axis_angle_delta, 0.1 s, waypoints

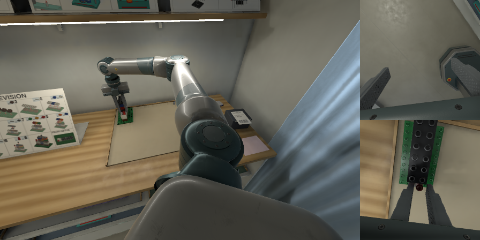R 599 -583 98, 1 0 -100, -83 -56 -1, 25. L 495 489 425, 0 0 -100, 0 -100 0, 128. Base. Head -72 41. Camera 80 -81 578, 22 -72 -66, -95 -30 0

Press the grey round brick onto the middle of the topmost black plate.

right position: -1.2 -1.3 5.4; rotation: -0.20 0.84 -0.51 0.4; gripper: 3.0
left position: -0.1 0.0 0.0; rotation: -0.23 -0.96 0.17 0.1
base: 0.0 0.0 0.0
head: 0.2 -0.1
